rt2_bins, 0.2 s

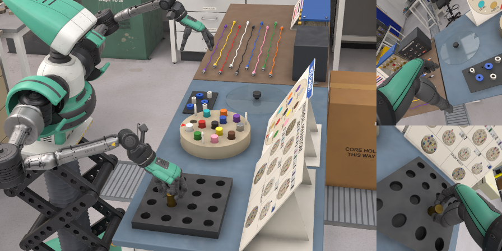R 498 -342 58, 0 0 -100, 100 6 0, 21, tips 15 28 124, 24 63 126, 7 65 125, -10 40 66, -21 39 59. L 429 444 182, 0 0 -100, -99 -13 0, 96, tips 15 12 123, 21 -106 124, 4 -106 125, -13 -107 122, -28 -104 102. Base. Camera 849 -1539 1039, -20 83 -52, 98 20 -5

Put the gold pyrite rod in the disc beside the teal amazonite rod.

0 128 128 128 128 128 128 248 129 141 124 127 121 126 127 122 125 128 128 126 128 128 125 128 128 128 128 128 128 0 128 128 128 128 128 128 128 128 128 128 128 128 128 128 128 128 128 128
